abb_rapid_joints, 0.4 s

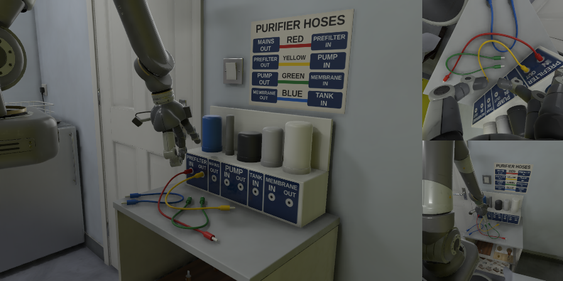R joints -14 23 -4 134 -22 12 -20, 501 55 142, 24 -5 -97, 68 72 14, 18, tips 0 -22 158, 30 125 157, 0 19 160, -30 125 157. Torso joints 830. Camera 40 -728 394, 57 79 -21, 81 -59 0
MoveAbsJ [-14.4,23.1,-4.4,133.6,-21.8,12.1,-20.1], vmax, fine, tool0;
g_MoveTo 17.6;
Set_thumb [0.0,-21.7,157.9];
Set_index [30.3,124.6,157.1];
Set_middle [0.0,19.3,160.1];
Set_ring [-30.3,124.8,156.8];
Set_torso [829.9];

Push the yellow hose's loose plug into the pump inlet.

MoveAbsJ [-10.8,25.1,-5.1,129.4,-9.3,20.7,-8.3], vmax, fine, tool0;
g_MoveTo 17.7;
Set_thumb [0.0,-21.1,158.4];
Set_index [30.3,124.6,157.4];
Set_middle [0.0,19.4,160.1];
Set_ring [-30.3,125.4,156.9];
